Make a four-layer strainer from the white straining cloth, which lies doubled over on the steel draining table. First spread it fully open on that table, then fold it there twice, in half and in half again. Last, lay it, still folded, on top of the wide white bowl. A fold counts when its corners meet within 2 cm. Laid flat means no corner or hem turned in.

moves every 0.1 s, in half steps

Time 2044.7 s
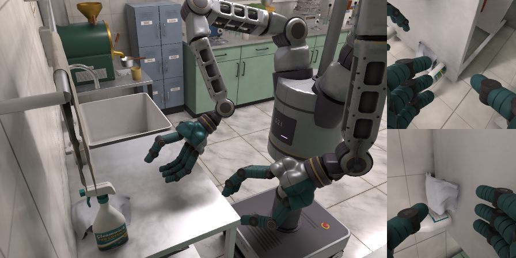C531 R467675473424554465549584524088t500441732i537556735m500557735r463557735e505542569 L538665409423563515539564434070t500551732i537452735m500452735r463452734e609501426

R475480571501500496500e500462558 L430504495e458518511
R467476590501500493500 L412506498e449522516
R471478586502500494500 L417506495
R475478581502500494500 L420506494
R476480577502500494500 L423506494
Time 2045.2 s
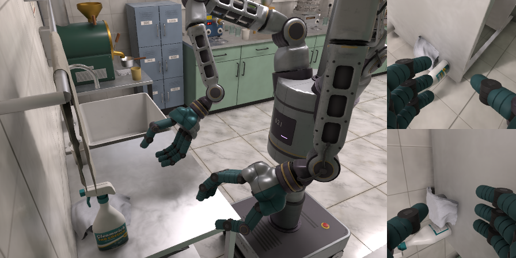C531 R459671494427559465553581525088t500441732i537556735m500557735r463557735e506531586 L516667407424563516539564434070t500551732i537452735m500452735r463452734e599506428

R475480574504502495500 L425508498
R477482570504502495500 L428508498
R479482564503500497500 L430510498
R480484560501500496500 L431510501
R484486552 L435510505e457528516
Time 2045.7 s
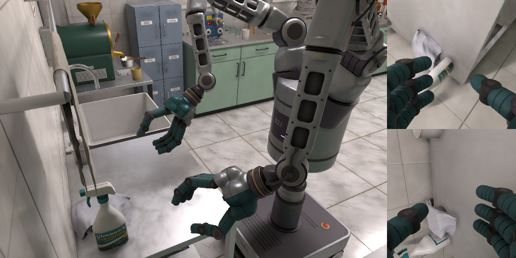C531 R454667510429562467556578527088t500441732i537556735m500557735r463557735e509522602 L497671407424563516539564434070t500551732i537452735m500452735r463452734e590513430

R485486545501500498500 L438510504
R488488538501500498500 L441512504
R488488532501502498500 L444512504
R493492523501502498500 L445512508
R497492516501500498500 L448512511
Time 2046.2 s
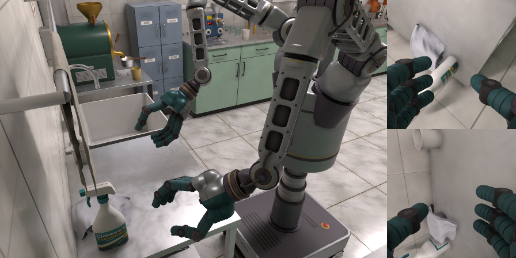C531 R451665518430564468558577527088t500441732i537556735m500557735r463557735e512517609 L481675408424563516539564434070t500551732i537452735m500452735r463452734e582519433

R499496510 L451516511
R500496506 L454516510
L456518514
L456518514
L457522516
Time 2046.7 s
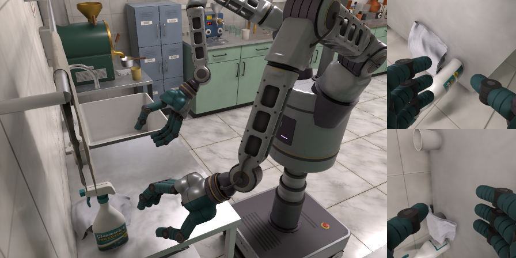C531 R451665519430564468558577528088t500441732i537556735m500557735r463557735e513516610 L469681411424563515539564434070t500551732i537452735m500452735r463452734e576527435

L459522517
L462522520
L463520518
L469520518
L471516515
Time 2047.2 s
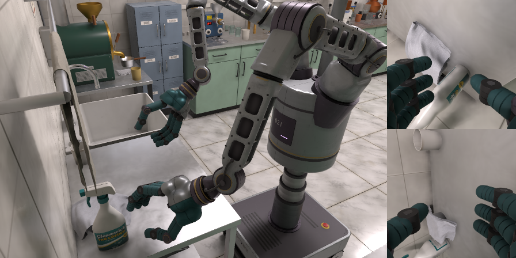C531 R451665519430564468558577528088t500441732i537556735m500557735r463557735e513516610 L459687416424563515539564434070t500551732i537452735m500452735r463452734e570534438

L478514513
L481510513
L485508514
L484506512
L486504509
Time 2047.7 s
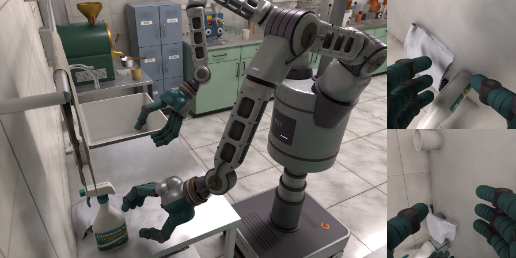C531 R451665519430564468558577528088t500441732i537556735m500557735r463557735e513516610 L454691419423563515539564434070t500551732i537452735m500452735r463452734e567539440

L491502511e485514514
L496500507
hold
hold
hold
L503496500
